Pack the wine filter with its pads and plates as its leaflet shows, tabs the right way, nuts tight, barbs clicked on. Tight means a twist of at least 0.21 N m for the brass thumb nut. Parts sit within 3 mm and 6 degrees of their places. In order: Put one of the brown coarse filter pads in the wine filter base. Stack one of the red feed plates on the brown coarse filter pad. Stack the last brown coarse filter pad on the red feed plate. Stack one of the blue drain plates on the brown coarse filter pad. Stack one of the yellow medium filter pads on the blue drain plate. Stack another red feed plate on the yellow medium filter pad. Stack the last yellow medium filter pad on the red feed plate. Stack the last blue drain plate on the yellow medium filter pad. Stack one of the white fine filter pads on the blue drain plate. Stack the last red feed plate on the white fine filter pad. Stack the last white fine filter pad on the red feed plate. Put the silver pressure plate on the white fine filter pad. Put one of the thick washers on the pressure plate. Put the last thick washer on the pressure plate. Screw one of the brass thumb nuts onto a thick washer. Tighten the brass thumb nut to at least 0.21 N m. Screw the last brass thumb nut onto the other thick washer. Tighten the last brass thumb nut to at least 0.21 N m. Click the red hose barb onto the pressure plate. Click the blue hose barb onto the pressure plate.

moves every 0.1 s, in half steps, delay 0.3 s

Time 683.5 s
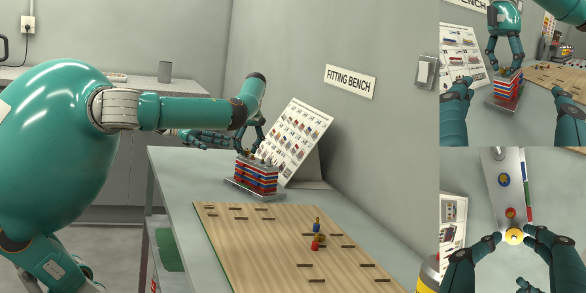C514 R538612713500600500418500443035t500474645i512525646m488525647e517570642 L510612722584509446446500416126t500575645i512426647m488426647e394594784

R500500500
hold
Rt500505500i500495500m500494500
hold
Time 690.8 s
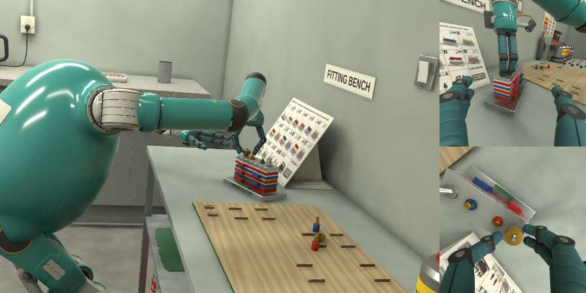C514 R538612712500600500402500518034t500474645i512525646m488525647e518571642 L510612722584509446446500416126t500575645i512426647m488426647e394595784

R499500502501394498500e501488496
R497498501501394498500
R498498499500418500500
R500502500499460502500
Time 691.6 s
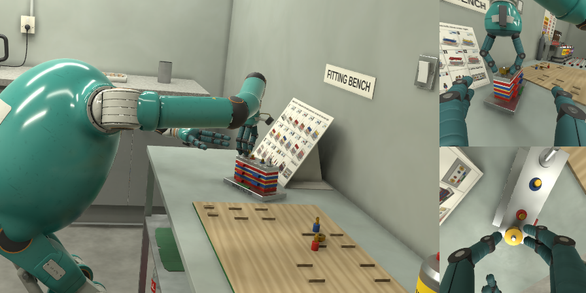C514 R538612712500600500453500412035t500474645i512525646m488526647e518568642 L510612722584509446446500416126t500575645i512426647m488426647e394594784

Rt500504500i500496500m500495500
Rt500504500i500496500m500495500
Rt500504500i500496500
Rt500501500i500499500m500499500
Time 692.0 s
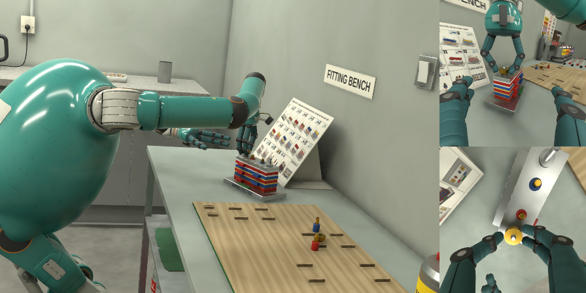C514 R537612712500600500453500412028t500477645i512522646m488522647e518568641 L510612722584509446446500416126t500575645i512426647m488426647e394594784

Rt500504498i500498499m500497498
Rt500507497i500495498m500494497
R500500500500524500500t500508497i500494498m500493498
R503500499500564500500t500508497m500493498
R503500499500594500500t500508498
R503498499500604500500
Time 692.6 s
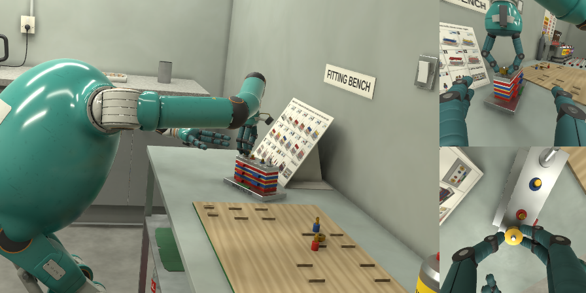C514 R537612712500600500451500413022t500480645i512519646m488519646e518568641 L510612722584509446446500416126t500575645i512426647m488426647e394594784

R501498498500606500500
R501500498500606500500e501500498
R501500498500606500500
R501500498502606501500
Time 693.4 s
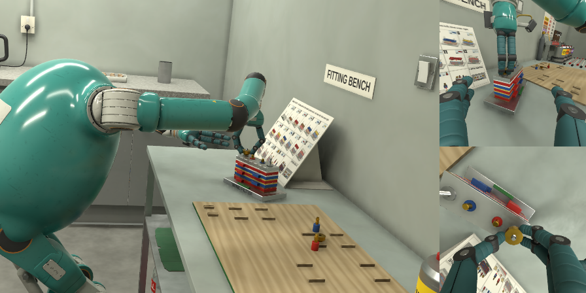C514 R538612712500600501408500538022t500480645i512519646m488519646e518571642 L510612722584509446446500416126t500575645i512426647m488426647e394594784

Rt500497500i500504500m500504500
Rt500497500i500504500
Rt500497500m500503500
hold
R500500500500478500500i500501500m500502500
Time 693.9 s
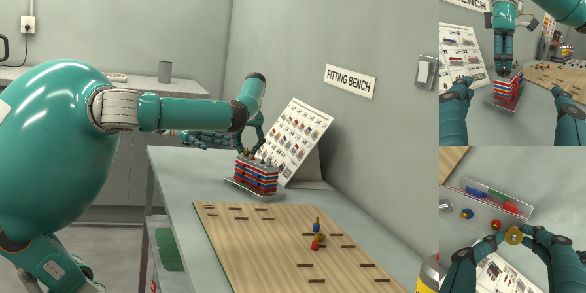C514 R538612712501600501412500547029t500476645i512523646m488523647e518571642 L510612722584509446446500416126t500575645i512426647m488426647e394594784

R499500502500436500500t500499500
R499500502500406500500i500501500
R499500502500394500500
R502500501500394500500
R500500500498394499500e501488498
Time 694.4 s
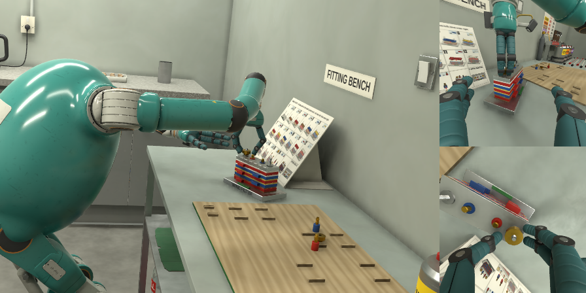C514 R538612712500600501407500536034t500474645i512525646m488525647e518571642 L510612722584509446446500416126t500575645i512426647m488426647e394594784

R500500500498394499500
R499500502500394500500
R499500502502418501500
R498502499500460500500
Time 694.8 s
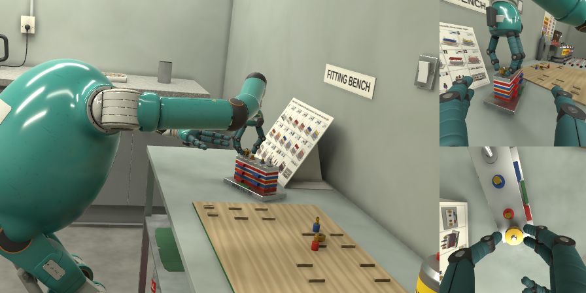C514 R538612712500600500413500451035t500473645i512525646m488526647e518569642 L510612722584509446446500416126t500575645i512426647m488426647e394595784

hold
R500500500
Rt500504500i500496500m500495500
hold
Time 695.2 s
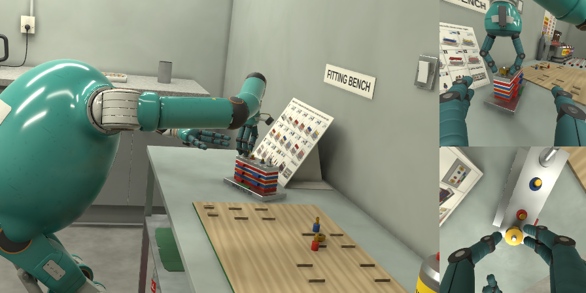C514 R538612712500600500453500412035t500473645i512526646m488526647e518569642 L510612722584509446446500416126t500575645i512426647m488426647e394595784

Rt500504500i500496500m500495500
Rt500504500i500496500m500495500
Rt500504500i500496500
Rt500499500i500501500m500499499
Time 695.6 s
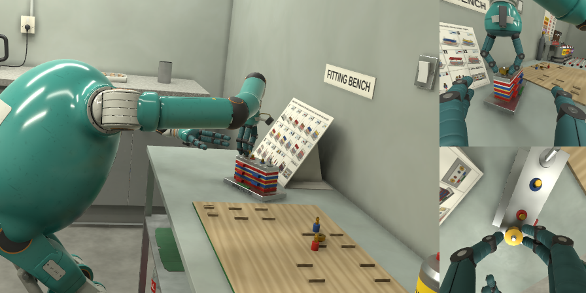C514 R538612712500600500453500412028t500477645i512522646m488522647e518569642 L510612722584509446446500416126t500575645i512426647m488426647e394595784

Rt500502499i500499500m500497499
Rt500506498i500496499m500494498
Rt500508497i500494498m500493498
Rm500493498
R500500500500524500500t500508498i500495499m500492498
R500500500500564500500i500495499
R501498498500594500500
R501498498500604500500e500500496
R501500498500606500500t500509497i500495498
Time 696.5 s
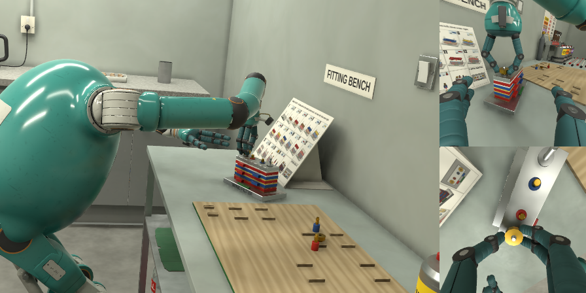C514 R538612712500600500447500415022t500480645i512519646m488519646e518569642 L510612722584509446446500416126t500575645i512426647m488426647e394595784

R501500498500606500500
R501500498500606500500m500492497
R500500500500606500500
R500500500500582500500t500504499i500497500m500496499
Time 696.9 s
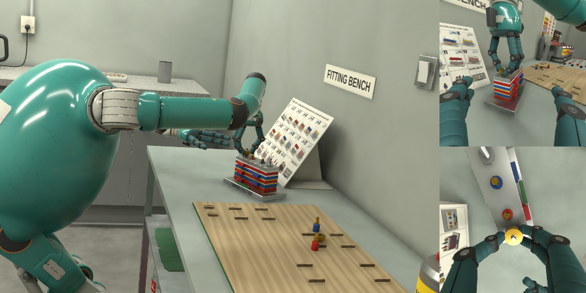C514 R538612712500600500404500473022t500480645i512519646m488519647e518569642 L510612722584509446446500416126t500575645i512426647m488426647e394594784

R500500500500540500500t500499500i500499500m500500501
Rt500498500i500501500m500502500
R500500500500502500500t500497500i500503500m500502500
Rt500497500i500504500m500504500
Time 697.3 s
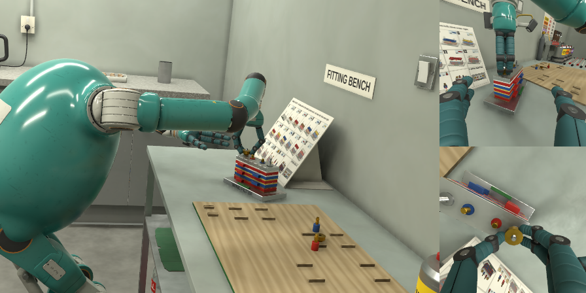C514 R538612712500600500410500543022t500480645i512519646m488519647e517571642 L510612722584509446446500416126t500575645i512426647m488426647e394594784

Rt500496500i500505500m500505500
hold
Rt500498500
hold
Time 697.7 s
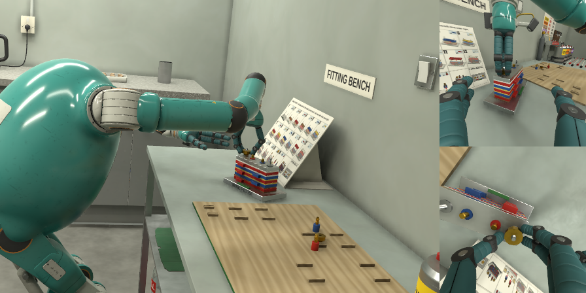C514 R538612712500600500412500547028t500477645i512522646m488522647e517571642 L510612722584509446446500416126t500575645i512426647m488426647e394594784

Rt500499500
R500500500500476500500
R499500502500434500500
R501500503500404500500e501488498
R501500503500396500500
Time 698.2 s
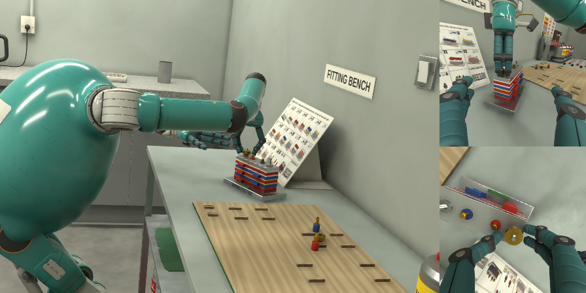C514 R538612712500600500412500547035t500474645i512525646m488526647e517571642 L510612722584509446446500416126t500575645i512426647m488426647e394594784

R500500500500396500500
R497500501500394500500
R499500502501394498500
R500500500501394498500
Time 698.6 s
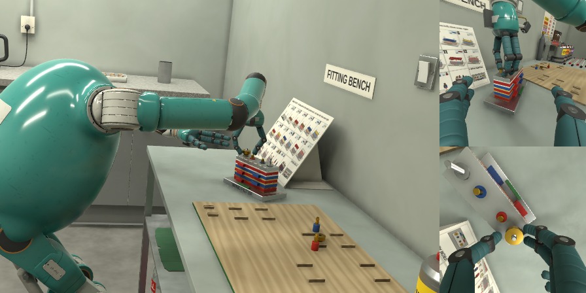C514 R538612712500600500401500489035t500473645i512525646m488526647e518570642 L510612722584509446446500416126t500575645i512426647m488426647e394595784

R500500500500418500500
R500500500500460500500
R500500500500490500500
hold
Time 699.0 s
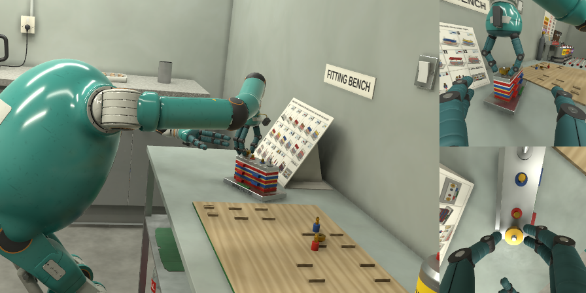C514 R538612712500600500438501422035t500473645i512525646m488526647e518569642 L510612722584509446446500416126t500575645i512426647m488426647e394594784

Rt500505500i500496500m500494499
hold
Rt500505500i500496500m500494500
Rt500505500i500496500m500495500
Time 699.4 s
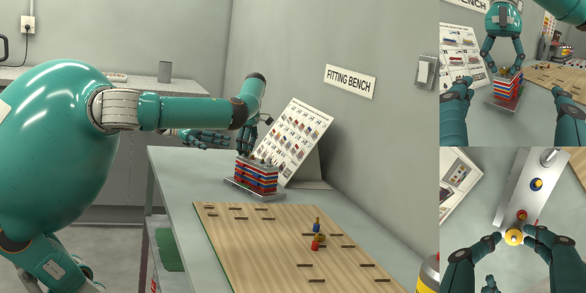C514 R538612712500600500453500412035t500473645i512525646m488526647e518569642 L510612722584509446446500416126t500575645i512426647m488426647e394594784

Ri500496500m500501500
Rt500502499i500499500m500498499
Rt500505498i500498499m500495498
Rt500504498
R500500500500524500500t500505498i500497499
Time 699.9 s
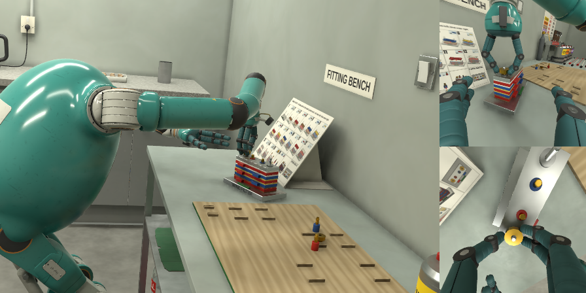C514 R538612712500600500453500412024t500479645i512520647m488521647e518569642 L510612722584509446446500416126t500575645i512426647m488426647e394594784

R500498500500564500500i500497499m500495499e500496500
R500498500500594500500t500506498i500496499m500494499
R500498500500604500500
R500500500500606500500
R501500498502606501500
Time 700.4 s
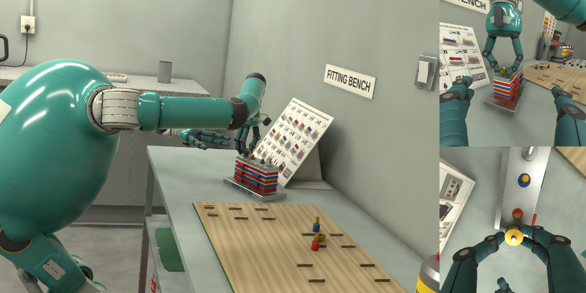C514 R538612712500600500428500430023t500480645i512520646m488520646e518569642 L510612722584509446446500416126t500575645i512426647m488426647e394594784

R501500498502606501500e501502498
R501498498499606502500
R501498498499582502500
R500500500500542500500
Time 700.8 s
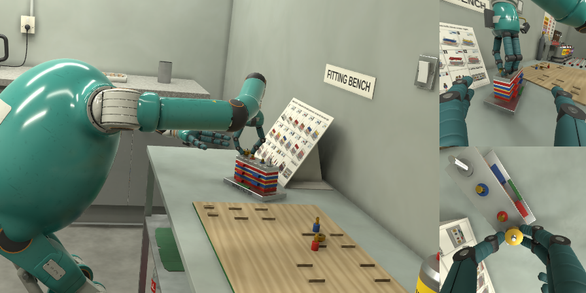C514 R538612712500600501400500502022t500480645i512520646m488519647e518571642 L510612722584509446446500416126t500575645i512426647m488426647e394594784

hold
hold
Rt500504499i500497499m500496499
Rt500501500i500499500m500499500
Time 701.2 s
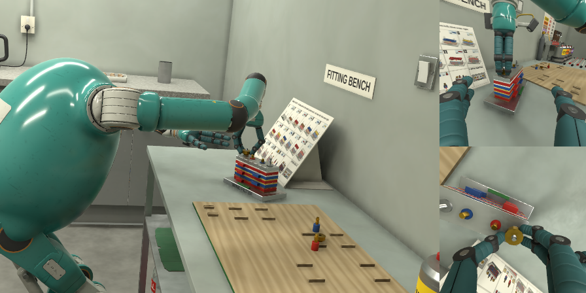C514 R538612712500600501412500547022t500480645i512520646m488520647e517571642 L510612722584509446446500416126t500575645i512426647m488426647e394594784

Rt500499500i500501500m500501500
Rt500498500i500502500m500502500
Rt500497500i500504500m500503500
Rt500496500i500504500m500504500
Rm500504500
hold
Rt500498500i500501500
Ri500501500
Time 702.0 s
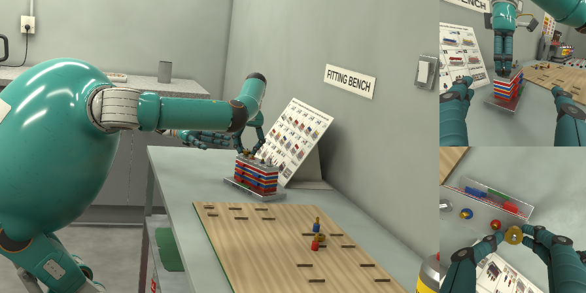C514 R538612712500600501412500547030t500476645i512523646m488523647e517571642 L510612722584509446446500416126t500575645i512426647m488426647e394594784

R500500500500492500500
R500500500500456500500
R500500500500418500500
R500500500500400500500
R499500502500396500500
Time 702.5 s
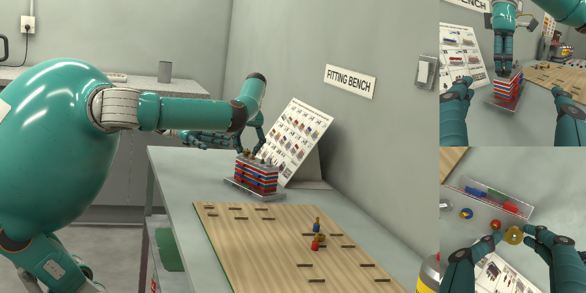C514 R538612712500600501411500545035t500473645i512525647m488526647e517571642 L510612722584509446446500416126t500575645i512426647m488426647e394594784

R499500502501394498500
R499500502501394498500e503490499
R500500500498394499500
R498500499500402500500
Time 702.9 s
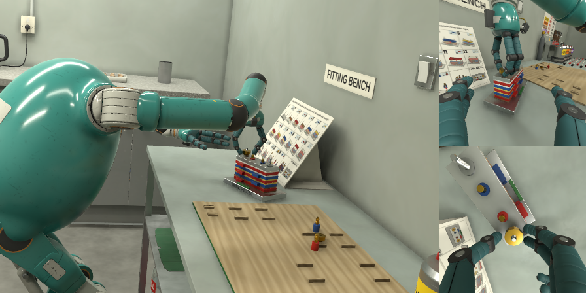C514 R538612712500600501402500479035t500473645i512526647m488526647e517570642 L510612722584509446446500416126t500575645i512426647m488426647e394594784

R497500501500438500500
R500500500500476500500
hold
R500500500t500504500i500496500m500495499
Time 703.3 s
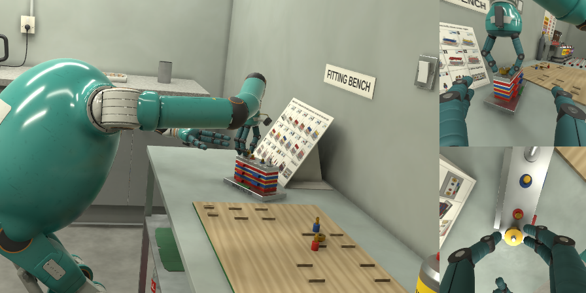C514 R538612712500600500444500417035t500473645i512526647m488526647e518569642 L510612722584509446446500416126t500575645i512426647m488426647e394594784

Rt500505500i500495500m500494499
Ri500495500
Rt500505500i500495500m500495500
Rt500501500i500499500m500500501
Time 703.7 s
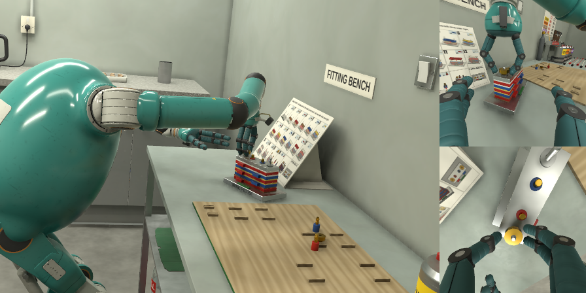C514 R537612712500600500453500412034t500474645i512525647m488525647e518569642 L510612722584509446446500416126t500575645i512426647m488426647e394594784

Rt500504499i500497499m500498499
Rt500507497i500495498m500495498
Rt500509497i500493498m500493498
R500500500500508500500m500494498
R500500500500544500500t500509497i500493498m500493498
R503500499500582500500
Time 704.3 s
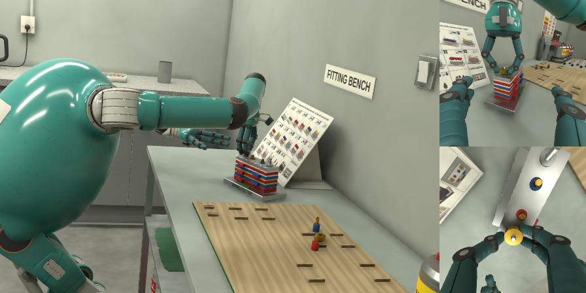C514 R537612712500600500453500412023t500480645i512520646m488519646e518569642 L510612722584509446446500416126t500575645i512426647m488426647e394594784

R501498498500602500500e501500498
R501498498500606500500
R501498498500606500500
R501498498500606500500
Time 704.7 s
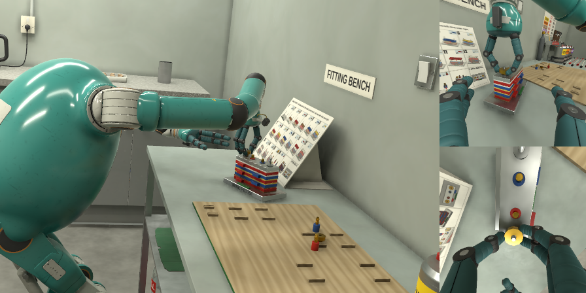C514 R538612712500600500422500438022t500480645i512519646m488519646e517569642 L510612722584509446446500416126t500575645i512426647m488426647e394594784

R501498498500606500500
R499498497500598500500t500506498i500495499m500495499
R499498497500562500500t500502500i500498500m500498500
Rt500499500i500501500m500501500
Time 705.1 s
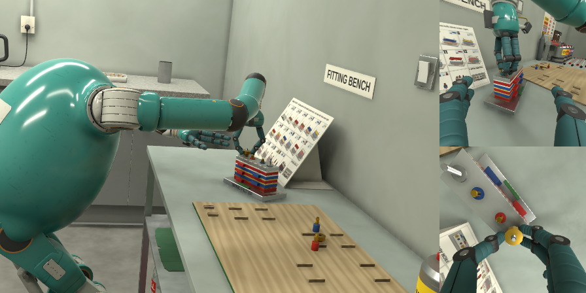C514 R538612712500600500401500512022t500480645i512519646m488519646e517570642 L510612722584509446446500416126t500575645i512426647m488426647e394594784

R500500500500504500500t500498500i500502500m500502500
R500500500t500497499i500503499m500503499
Rt500496500i500504500m500503500
Rt500497500i500503500m500503500
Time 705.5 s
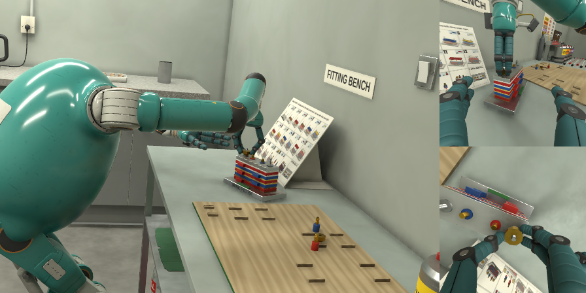C514 R538612712500600500412500547025t500478645i512520647m488520647e517572642 L510612722584509446446500416126t500575645i512426647m488426647e394594784

Ri500503500m500503500
R500500500500492500500t500498500i500502500e503492499
R500500500500456500500
R499500502500418500500m500501500
R499500502500398500500
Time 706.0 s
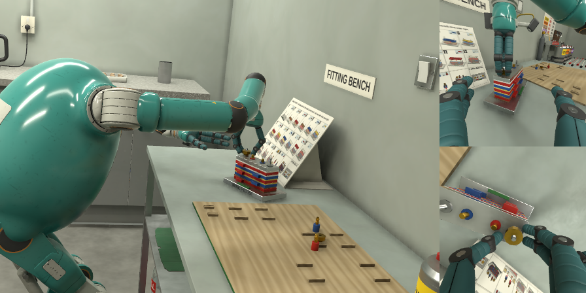C514 R538612712500600500412500547032t500475645i512524646m488524646e517572642 L510612722584509446446500416126t500575645i512426647m488426647e394594784

R499500502500394500500
R501500503500394500500
R502500501500396500500
R499500502500394500500
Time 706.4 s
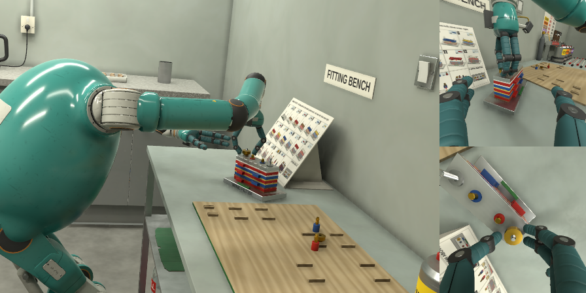C514 R538612712500600500400500498035t500473645i512525646m488525646e518570642 L510612722584509446446500416126t500575645i512426647m488426647e394594784

R497500501501402498500e501490496
R497500501501438498500
R500500500500478500500
hold
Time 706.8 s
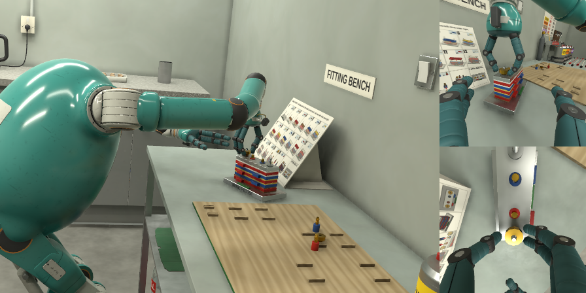C514 R538612712500600500431500428035t500473645i512525646m488525646e517569642 L510612722584509446446500416126t500575645i512426647m488426647e394594784

R500500500500500500500t500503500i500496500m500496500
Rt500504500
Ri500496500m500496500
Rt500504500i500496500m500496500
